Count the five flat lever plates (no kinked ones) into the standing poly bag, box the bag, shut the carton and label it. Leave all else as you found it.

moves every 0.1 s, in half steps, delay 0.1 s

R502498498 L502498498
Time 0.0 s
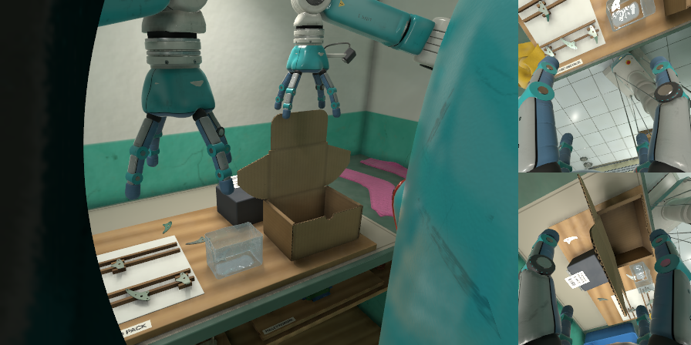C521 R528534421500600500438500422126t500427623i572500623m500572623r428500623e597503421 L480540344500600500562500578126t500573623i573500623m500427623r427500623e449502280

Ri502500499r498500499
Ri509500496r491500496
Ri512500494r488500494
Ri520500487r480500487
hold
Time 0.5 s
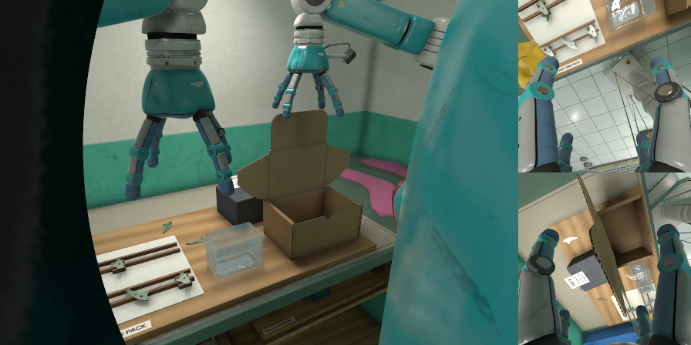C521 R528534421500600500438500422126t500427623i585500617m500572623r415500617e597503421 L480540344500600500562500578126t500573623i573500623m500427623r427500623e449502280

hold
Ri506500496r494500496
hold
hold
L502496500 B500500506
B500500521
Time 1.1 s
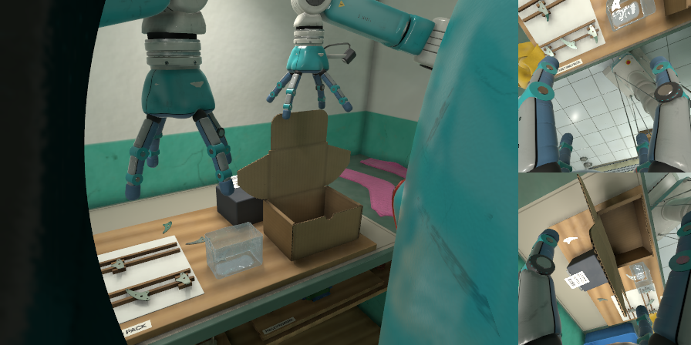C521 R528534421500600500438500422126t500427623i596500608m500572623r404500608e597503421 L480540344500600500562500578126t500573623i573500623m500427623r427500623e449502280

R500496498 L500496498 B500500539
B500501549
L498498498 B500503549
R498498500 B500505540
B500506522
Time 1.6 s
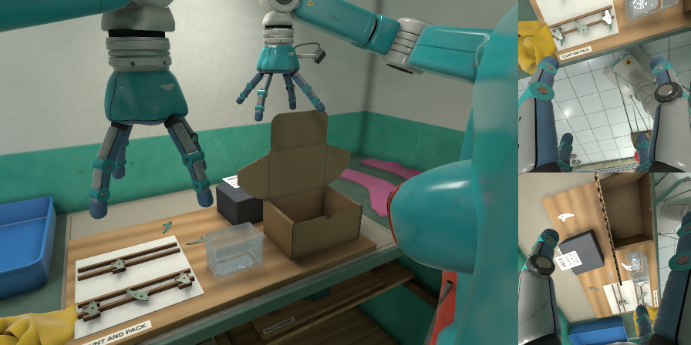C521 R510534416500600500449500414126t500427623i596500608m500572623r404500608e578503425 L473540333500600500551500586126t500573623i573500623m500427623r427500623e451502266

R504496500 L504496500
R508494501 L506496500
hold
hold
hold
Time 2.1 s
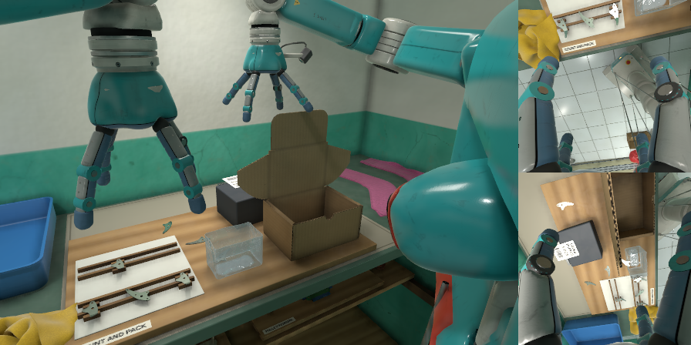C521 R506533414500600500452500412126t500427623i596500608m500572623r404500608e573503426 L472540330500600500548500588126t500573623i573500623m500427623r427500623e452502262

hold
hold
R504494526500502500500t500505500m500495500e512484501 B500500500
R502494556500504500500t500512500m500488500e516468499
R504490574500504502500t500512500m500489500e512470499
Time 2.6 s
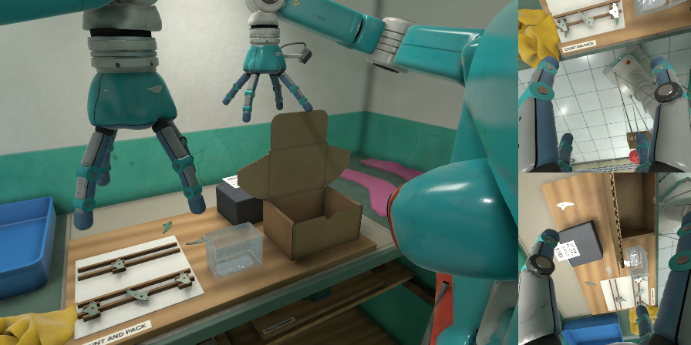C521 R506533417501600500452500412126t500429623i596500608m500571623r404500608e575501426 L472540330500600500548500588126t500573623i573500623m500427623r427500623e453502262

R502492584500506500500t500510499m500490499
R507500588500506500500t500507500m500490500
R516516583502508500500t500505500m500489500
R524534574502516502500t500505500m500488500
R527550564502524502500t500506500m500489499
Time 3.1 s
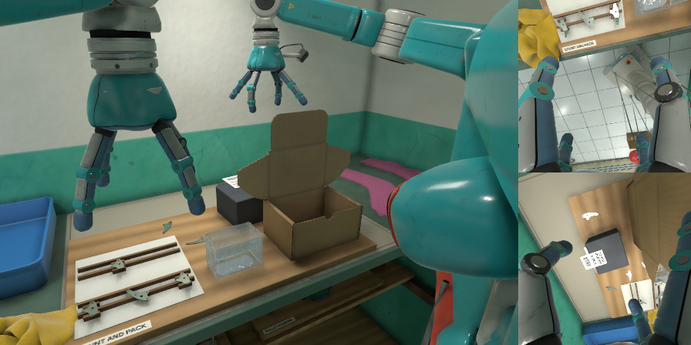C521 R508535441500600500445500416093t500445623i596500608m500552623r404500608e577499426 L472540330500600500548500588126t500573623i573500623m500427623r427500623e453502262

R532564550500528500500t500507500m500489495
R537570535500530500500t500508500m500488492
R540572525502530500500t500508499m500487489
R542574519502528500500t500508497m500488492
R540578519500528500500t500508494m500489496
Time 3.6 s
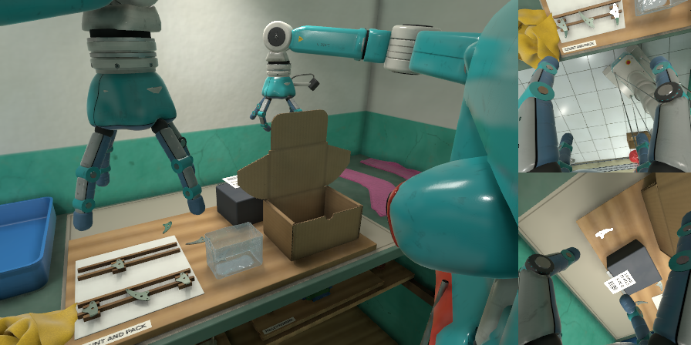C521 R516553452500600500427500432065t500455623i596500608m500534616r404500608e584505427 L472540330500600500548500588126t500573623i573500623m500427623r427500623e453502262

R538580519500528502500t500510492m500490499
R527582514500528502500t500512491m500494499
R514582505500526500500t500510494m500496500
R504578494500522500500t500507497m500498500
R499572486500518500500t500505499
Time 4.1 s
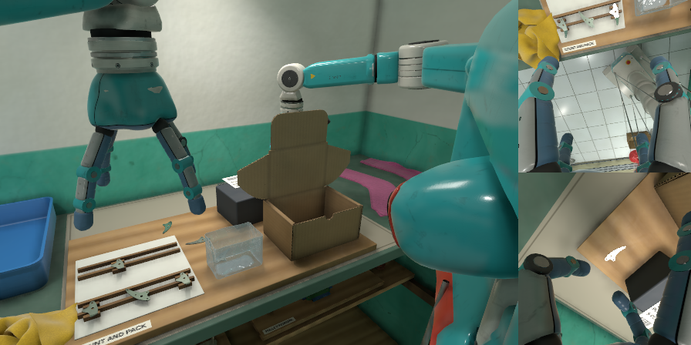C521 R524576456500600500411500454036t500472612i596500608m500522611r404500608e590512428 L472540330500600500548500588126t500573623i573500623m500427623r427500623e453502262

R493564483500514500500t500505500
R489556487500512500500t500505500
R489548489t500504499i499500501m500496498r501500501
R489538489500504500500t500502500i500500501m500500499r500500501
R491532491m500501500
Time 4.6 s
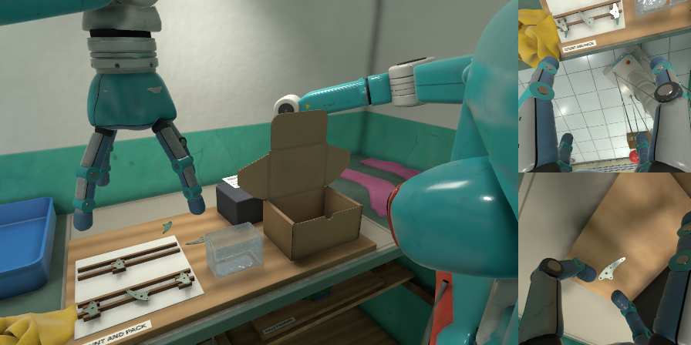C521 R521594453500600499406500465027t500479611i596500609m500520611r404500608e586521427 L472540330500600500548500588126t500573623i573500623m500427623r427500623e453502262

R491528493
R496516496m500501501
Ri501500499r499500499
Ri502500498r498500498
hold
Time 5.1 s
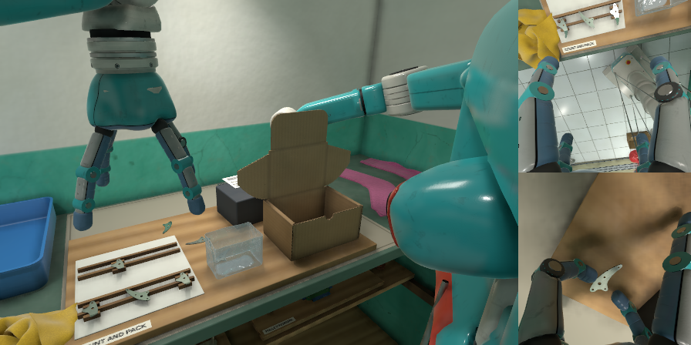C521 R519601452500600500406500466027t500480612i595500610m500521611r405500610e584525426 L472540330500600500548500588126t500573623i573500623m500427623r427500623e453502262

hold
hold
R502494498
R502492498
hold
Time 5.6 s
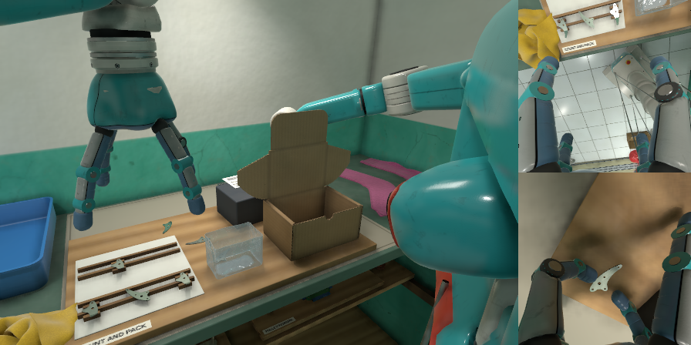C521 R519601452500600500406500466027t500480612i595500610m500521611r405500610e584525426 L472540330500600500548500588126t500573623i573500623m500427623r427500623e453502262

hold
R502496500
hold
R502498500
R500506502
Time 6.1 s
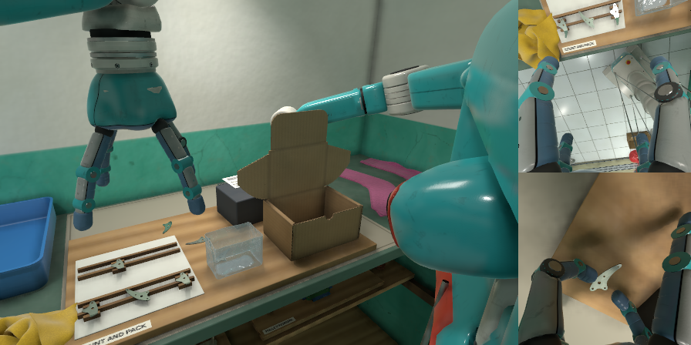C521 R520600452500600500406500466027t500480612i595500610m500521611r405500610e584525426 L472540330500600500548500588126t500573623i573500623m500427623r427500623e453502262

R498512502
R500514500
R500510500
R502504500
hold
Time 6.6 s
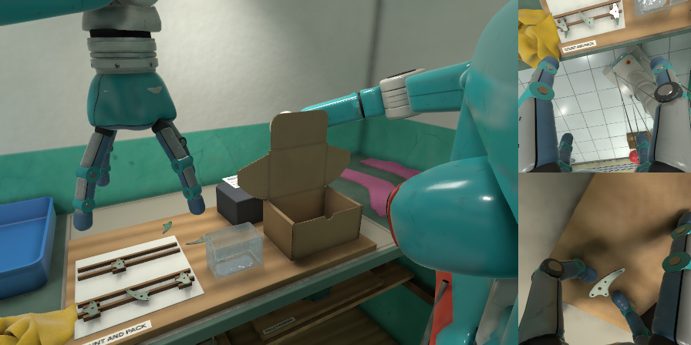C521 R519604452500600500406500466027t500480612i595500610m500521611r405500610e583527426 L472540330500600500548500588126t500573623i573500623m500427623r427500623e453502262

hold
Rt500505500m500495500
hold
Rt500505500m500495500
Rt500504500m500495500
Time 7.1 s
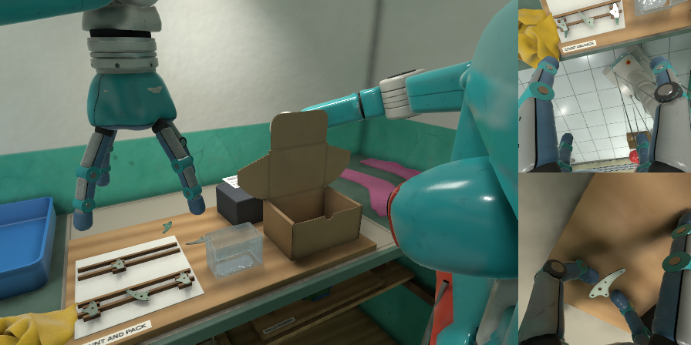C521 R519604452500600500406500466021t500483611i595500610m500518611r405500610e583527426 L472540330500600500548500588126t500573623i573500623m500427623r427500623e453502262

Rt500504500m500495500
Rt500504500m500495500
Rt500505500m500495500
Rt500505500m500495500
Rt500503500m500497500
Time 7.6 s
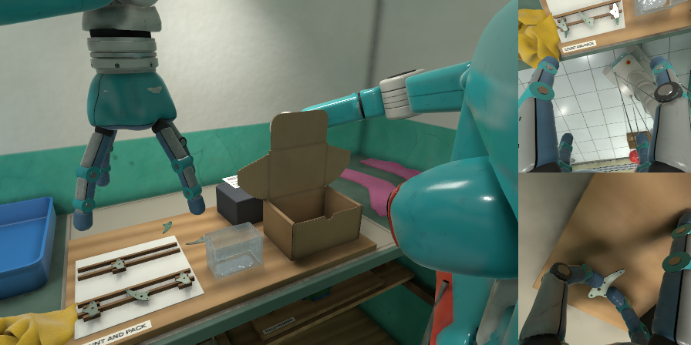C521 R519604452500600500406500466009t500490611i595500610m500512611r405500610e583527426 L472540330500600500548500588126t500573623i573500623m500427623r427500623e453502262

Rt500502498i501500499m500496497r499500499
Rt500503496i498500502m500493495r502500502
Ri496500504r504500504
Rt500505497i495500504r505500504
R502494500i495500504m500493496r505500504
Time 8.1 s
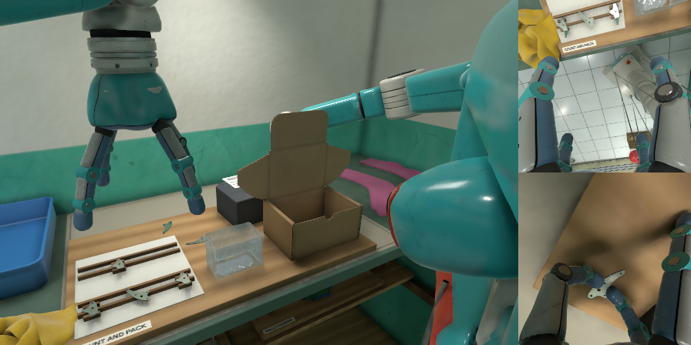C521 R519604452500600500406500466008t500490611i593500612m500512611r407500612e583527426 L472540330500600500548500588126t500573623i573500623m500427623r427500623e453502262

R502482500
R500470502502498502500
R496460506502496502500
R495454514500492500500
R494448527500484500500
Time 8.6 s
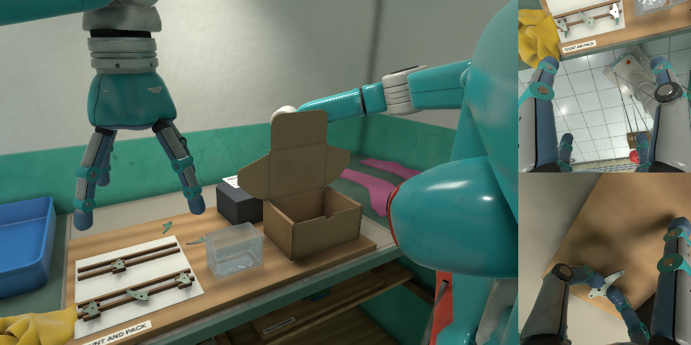C521 R519599453500600500406500465008t500490612i588500615m500512612r412500615e584524426 L472540330500600500548500588126t500573623i573500623m500427623r427500623e453502262

R491440535500474500500
R478428532500466500500
R465426513500464500500
R450436476500468500500
R440446446500472500500
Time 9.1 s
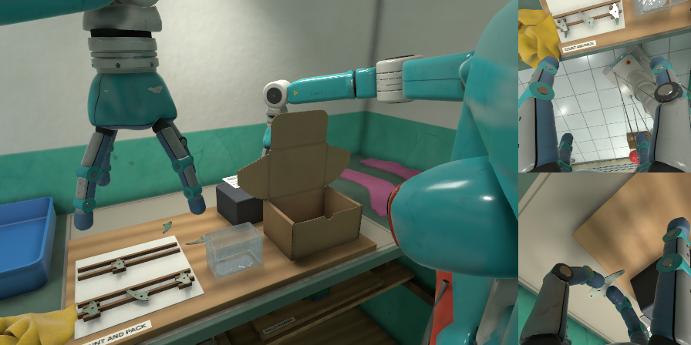C521 R514582460500600500418500442008t500490612i588500616m500512612r412500616e578518426 L472540330500600500548500588126t500573623i573500623m500427623r427500623e453502262

R439452434500476500500
R443456432500478500500
R445456434500476500500
R443452432500476500500
R441450430500478500500
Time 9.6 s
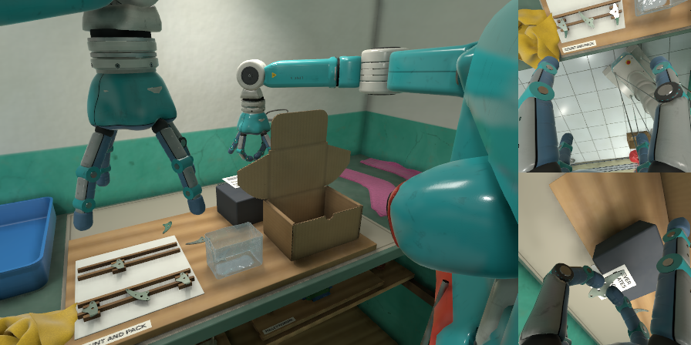C521 R497570443500600500435500424008t500490612i588500616m500512612r412500616e568514424 L472540330500600500548500588126t500573623i573500623m500427623r427500623e453502262

R440452426500478500500
R442452426500476500500
R444452426500476500500
R442452428500476500500
R444456428500476500500
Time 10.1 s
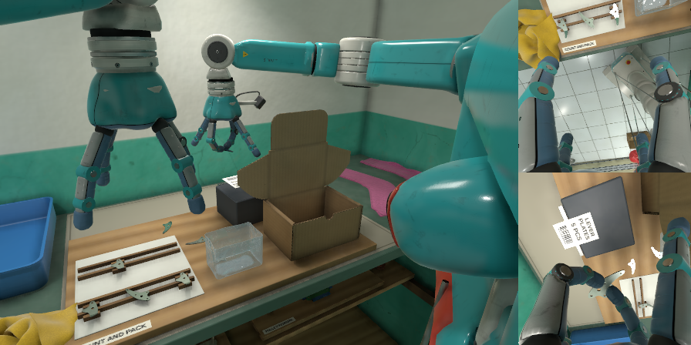C521 R479556421500600500455500410008t500490612i588500616m500512612r412500616e549508417 L472540330500600500548500588126t500573623i573500623m500427623r427500623e453502262

R450464426500474500500
R464478420500476500500
R488504415500482502500
R514532419500488502500
R539554435
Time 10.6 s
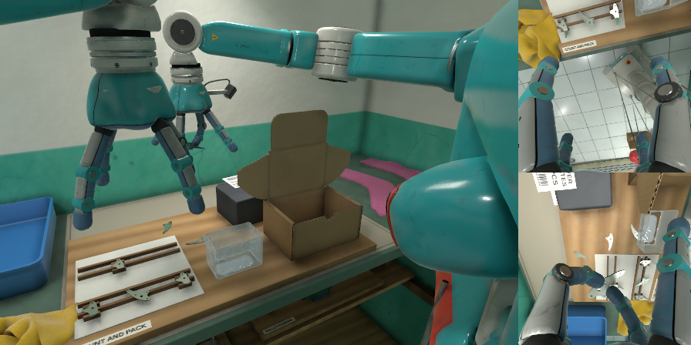C521 R469551402500600500474500403008t500490612i588500616m500512612r412500616e541507411 L472540330500600500548500588126t500573623i573500623m500427623r427500623e453502262

R552566446 L502498500
R554568448
R554568450
R553564452
R547556458
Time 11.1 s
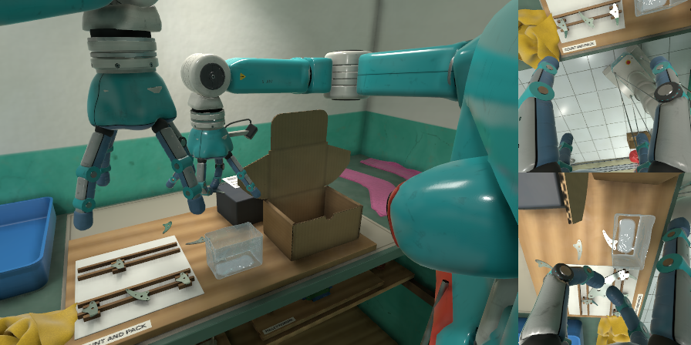C521 R482569386500600501476500403008t500490612i588500616m500512612r412500616e548517416 L472540330500600500548500588126t500573623i573500623m500427623r427500623e453502262

R538544467
R526530478
R513512491
hold
R502496500
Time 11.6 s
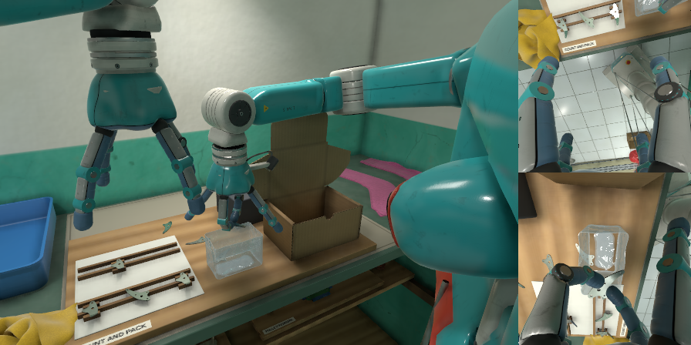C521 R490580378500600500476500403008t500490612i588500616m500512612r412500616e552523417 L472540330500600500548500588126t500573623i573500623m500427623r427500623e453502262

hold
R502502500498500500500
R502516502496500504500
R502528504497500508500
R504532502497500510500
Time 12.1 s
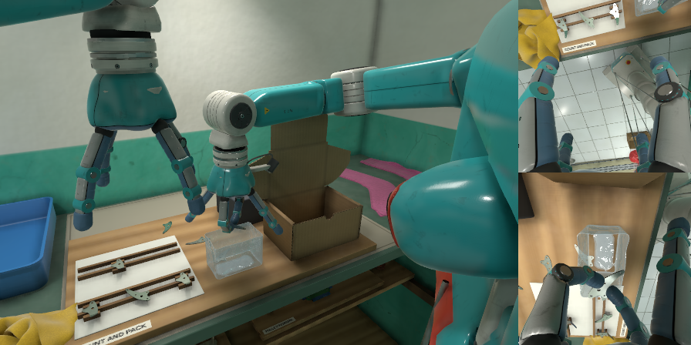C521 R491582379499600499476498403008t500490612i588500616m500512612r412500616e553525417 L472540330500600500548500588126t500573623i573500623m500427623r427500623e453502262

R504534498495500508500
R504530500497500508500
R504520502498500506500
R504508500
hold
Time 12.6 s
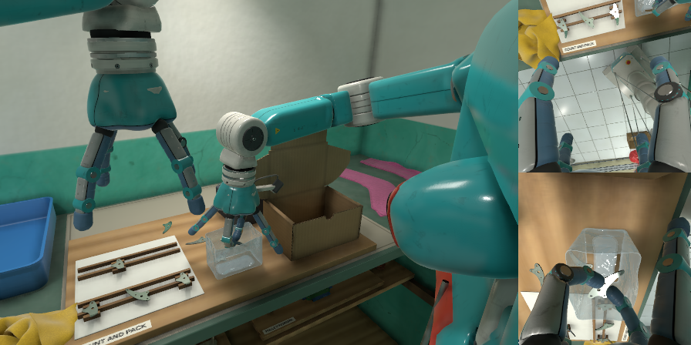C521 R491591379491599496476493403008t500490612i588500616m500512612r412500616e558530418 L472540330500600500548500588126t500573623i573500623m500427623r427500623e453502262

hold
hold
hold
hold
hold
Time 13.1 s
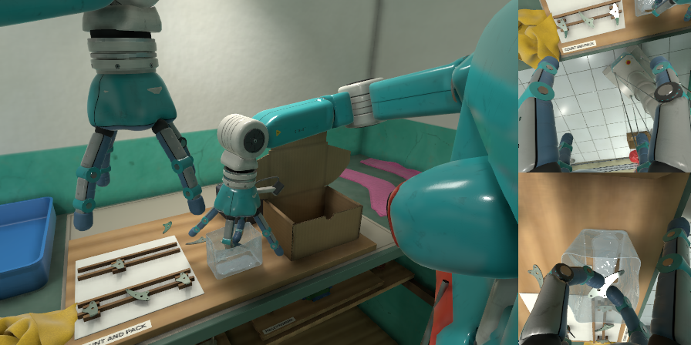C521 R491592379491599495476493403008t500490612i588500616m500512612r412500616e558530418 L472540330500600500548500588126t500573623i573500623m500427623r427500623e453502262

hold
hold
hold
hold
hold
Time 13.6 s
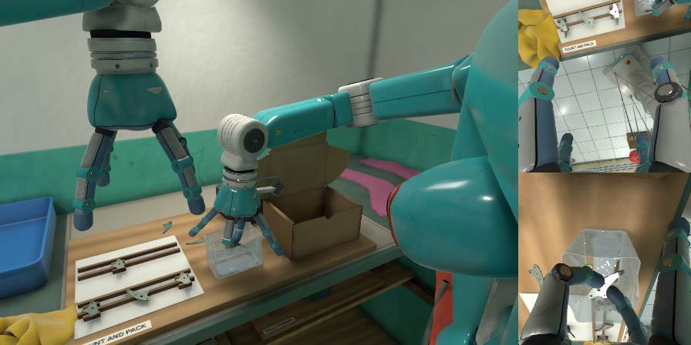C521 R491592379491599495476493403008t500490612i588500616m500512612r412500616e558530418 L472540330500600500548500588126t500573623i573500623m500427623r427500623e453502262

hold
hold
hold
hold
hold
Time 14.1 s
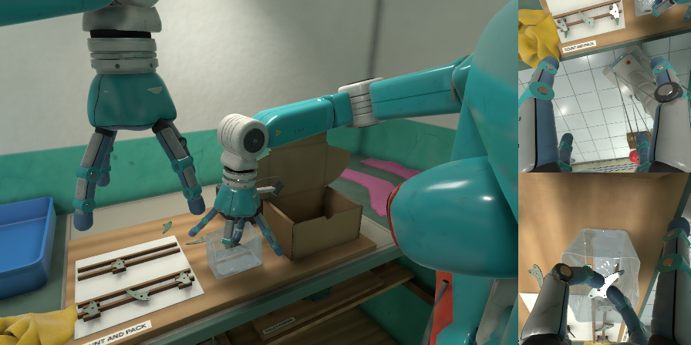C521 R491592379491599495476493403008t500490612i588500616m500512612r412500616e558530418 L472540330500600500548500588126t500573623i573500623m500427623r427500623e453502262

hold
hold
hold
hold
hold
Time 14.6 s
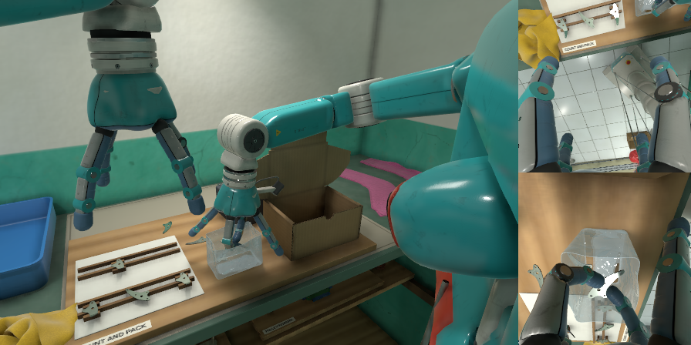C521 R491592379491599495476493403008t500490612i588500616m500512612r412500616e558530418 L472540330500600500548500588126t500573623i573500623m500427623r427500623e453502262

hold
hold
hold
hold
hold
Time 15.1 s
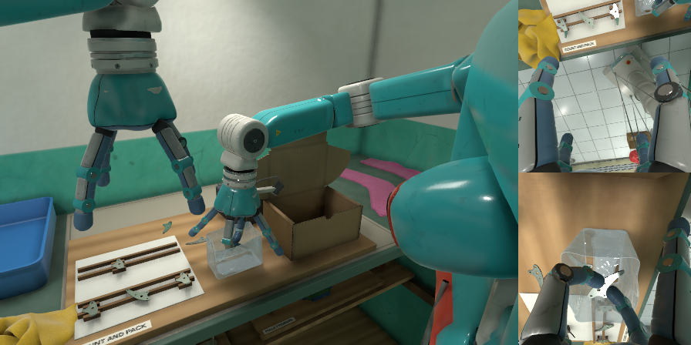C521 R491592379491599495476493403008t500490612i588500616m500512612r412500616e558530418 L472540330500600500548500588126t500573623i573500623m500427623r427500623e453502262

hold
hold
hold
hold
hold
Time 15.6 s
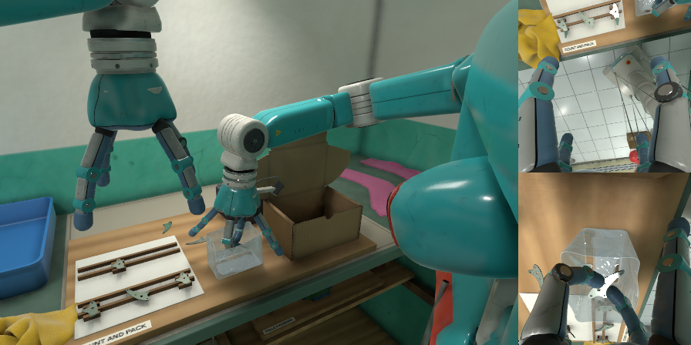C521 R491592379491599495476493403008t500490612i588500616m500512612r412500616e558530418 L472540330500600500548500588126t500573623i573500623m500427623r427500623e453502262

hold
hold
hold
hold
hold
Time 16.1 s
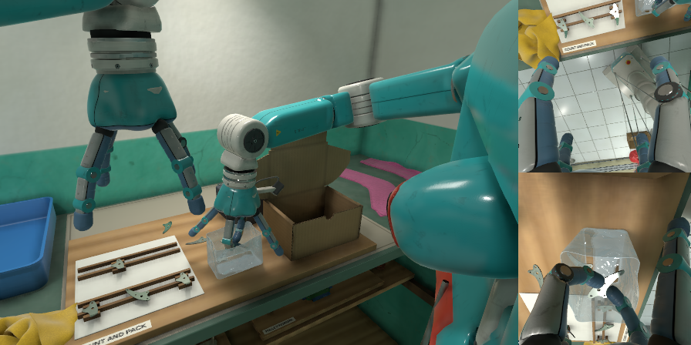C521 R491592379491599495476493403008t500490612i588500616m500512612r412500616e558530418 L472540330500600500548500588126t500573623i573500623m500427623r427500623e453502262

hold
hold
hold
hold
hold
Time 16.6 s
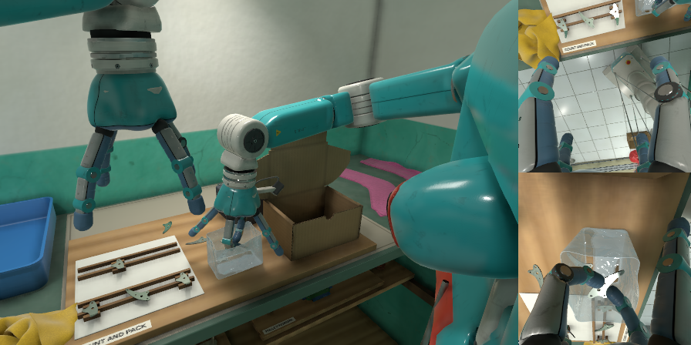C521 R491592379491599495476493403008t500490612i588500616m500512612r412500616e558530418 L472540330500600500548500588126t500573623i573500623m500427623r427500623e453502262

hold
hold
hold
hold
hold
hold
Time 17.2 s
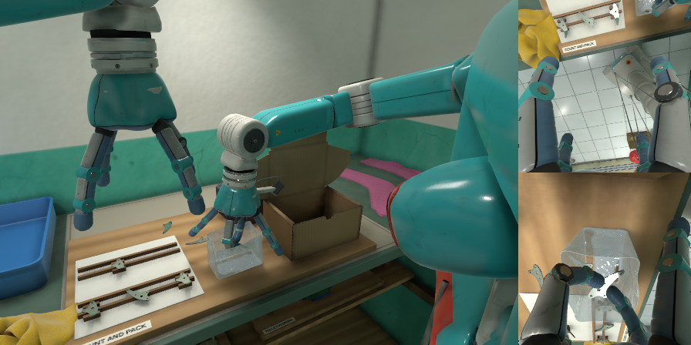C521 R491592379491599495476493403008t500490612i588500616m500512612r412500616e558530418 L472540330500600500548500588126t500573623i573500623m500427623r427500623e453502262

hold
hold
hold
hold
hold
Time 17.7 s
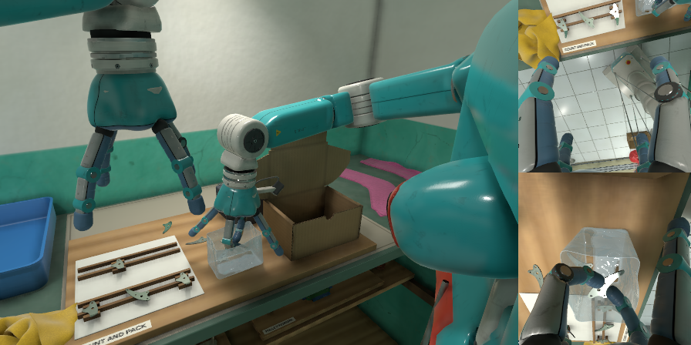C521 R491592379491599495476493403008t500490612i588500616m500512612r412500616e558530418 L472540330500600500548500588126t500573623i573500623m500427623r427500623e453502262

hold
hold
hold
hold
hold
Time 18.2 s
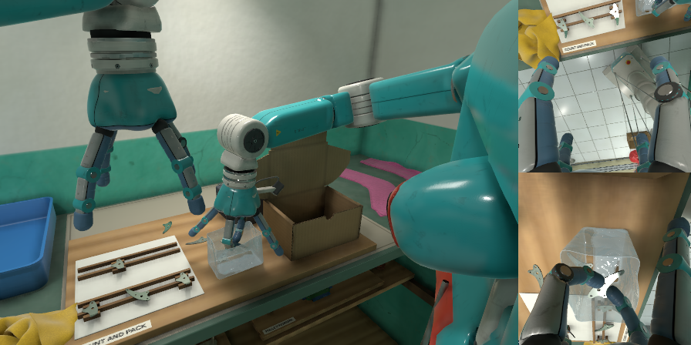C521 R491592379491599495476493403008t500490612i588500616m500512612r412500616e558530418 L472540330500600500548500588126t500573623i573500623m500427623r427500623e453502262

hold
hold
hold
hold
hold
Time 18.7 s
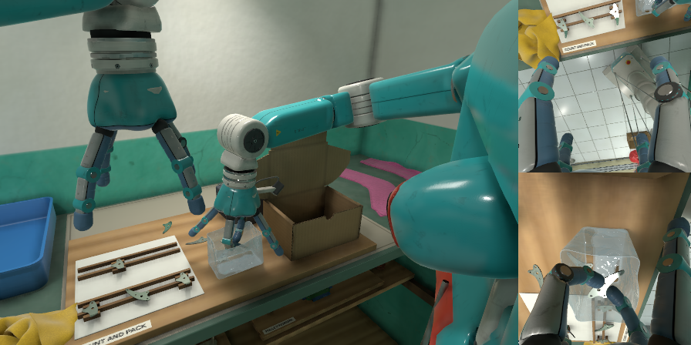C521 R491592379491599495476493403008t500490612i588500616m500512612r412500616e558530418 L472540330500600500548500588126t500573623i573500623m500427623r427500623e453502262

hold
hold
hold
hold
hold
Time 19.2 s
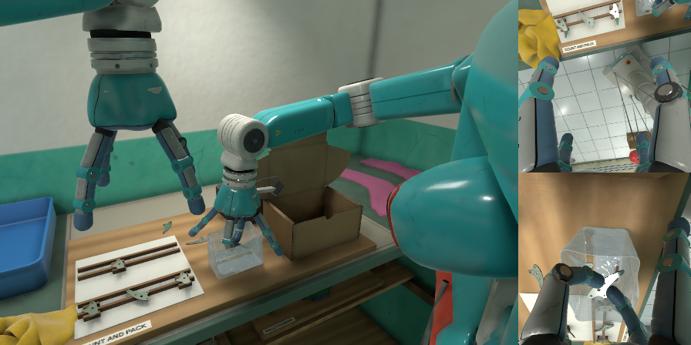C521 R491592379491599495476493403008t500490612i588500616m500512612r412500616e558530418 L472540330500600500548500588126t500573623i573500623m500427623r427500623e453502262

hold
hold
hold
hold
hold
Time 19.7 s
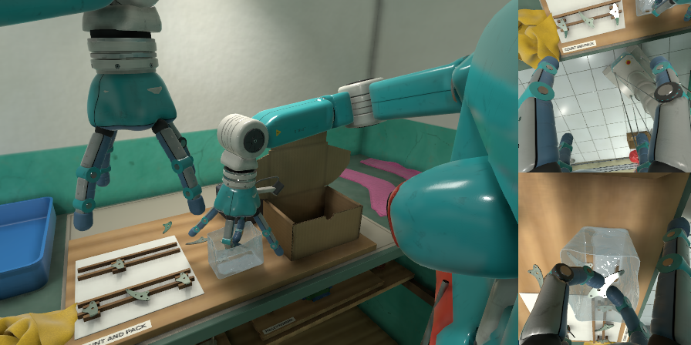C521 R491592379491599495476493403008t500490612i588500616m500512612r412500616e558530418 L472540330500600500548500588126t500573623i573500623m500427623r427500623e453502262

hold
hold
hold
hold
hold
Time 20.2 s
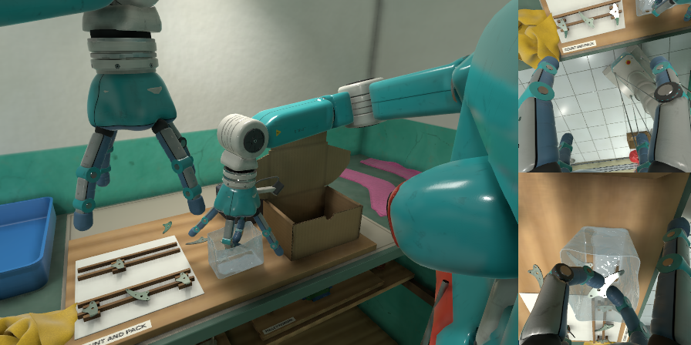C521 R491592379491599495476493403008t500490612i588500616m500512612r412500616e558530418 L472540330500600500548500588126t500573623i573500623m500427623r427500623e453502262

hold
hold
hold
hold
hold
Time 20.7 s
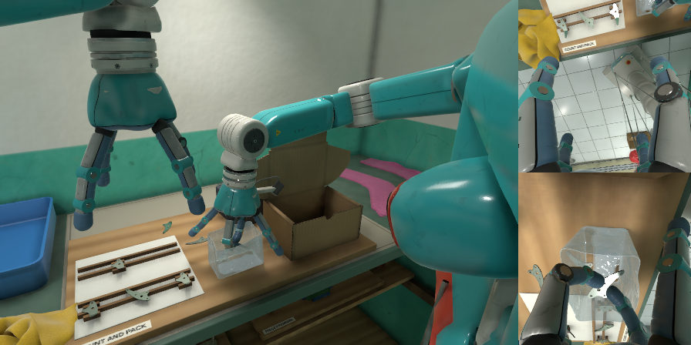C521 R491592379491599495476493403008t500490612i588500616m500512612r412500616e558530418 L472540330500600500548500588126t500573623i573500623m500427623r427500623e453502262

hold
hold
hold
hold
hold
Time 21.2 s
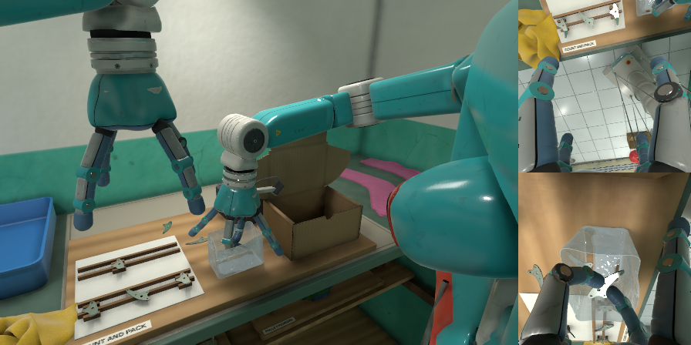C521 R491592379491599495476493403008t500490612i588500616m500512612r412500616e558530418 L472540330500600500548500588126t500573623i573500623m500427623r427500623e453502262

hold
hold
hold
hold
hold
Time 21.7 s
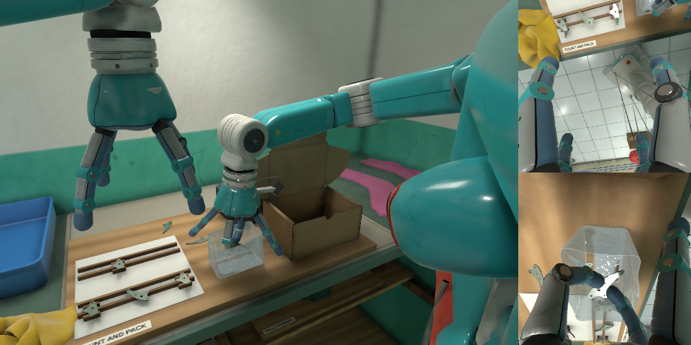C521 R491592379491599495476493403008t500490612i588500616m500512612r412500616e558530418 L472540330500600500548500588126t500573623i573500623m500427623r427500623e453502262

R500478500502500496500t500504497i499500501r501500501 L492492479500506500500e490488475
R498456500503500492500t500500498i502500499m500497497r498500499 L479488457500514500500e482474453
R498436496507502487500t500493500i506500495m500505499r494500495 L470486444500518500500e479466437
R496422494507504487500t500489500i507500495m500509500r493500495 L467488440500520500500e481472433
R489412493503508492500t500490500i506500495m500510501r494500495 L465486436500522500500
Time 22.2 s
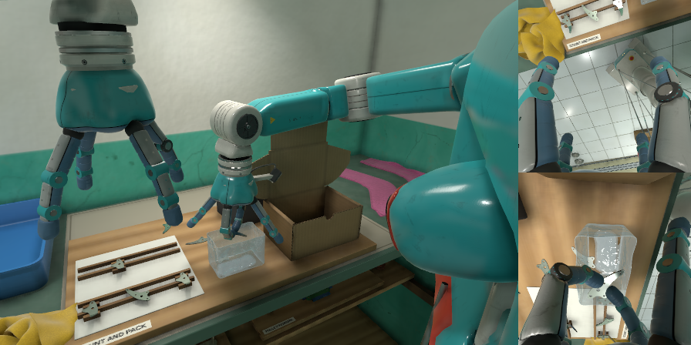C521 R490581379498600499475499403013t500486611i589500614m500513610r411500614e553523417 L466538321500600500557500582126t500573623i573500623m500427623r427500623e448496250

R485410491502514496500i506500495r494500495 L463486433500522500500
R481404491500516500500m500503500 L461482431500522500500
R483402493500518500500 L461482431500522500500
R487398493500534500500 L461480433500524500500
R491402493500548500500e483438491 L463484439498522500500
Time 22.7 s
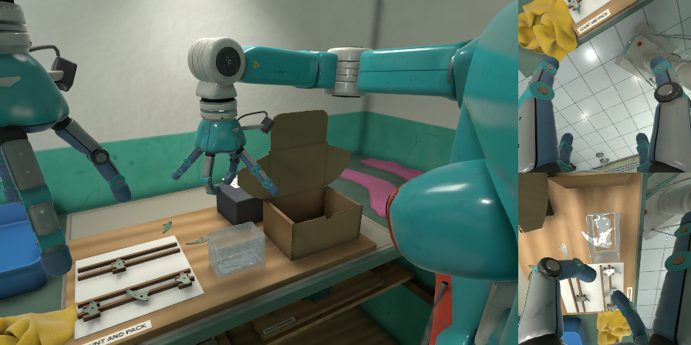C521 R486559377500600500463500407029t500478611i596500609m500521611r404500609e548513416 L456535304500600501572500570126t500573623i573500623m500427623r427500623e446496234

R496428494500540500500e491444493 L473488456498514500500
R498454498500526500500e500456496 L486492475500508500500
R500468500500518500500e502466498 L493492484500506500500
R500470500500516500500e502472498 L491494485500506500500
R500468498500516500500e502468496 L491492483500506500500
